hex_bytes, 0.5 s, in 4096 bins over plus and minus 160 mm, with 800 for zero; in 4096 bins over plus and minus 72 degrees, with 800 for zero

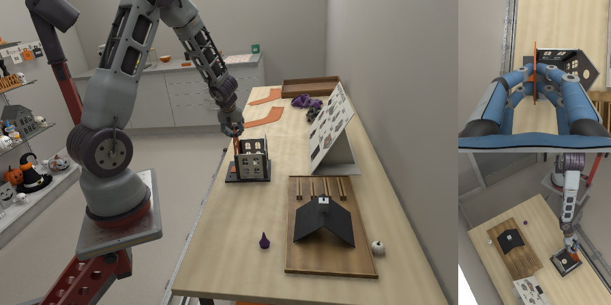R -42 494 1132, 5 86 51, 99 0 -10, 0, tips 18 -5 147, 18 8 146, -18 7 147, -18 -7 146. Base. Camera 702, -6 46 89, 99 12 0

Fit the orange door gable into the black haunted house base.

7117FE99C800800800FFF800800800800800800800800800800800800800800800
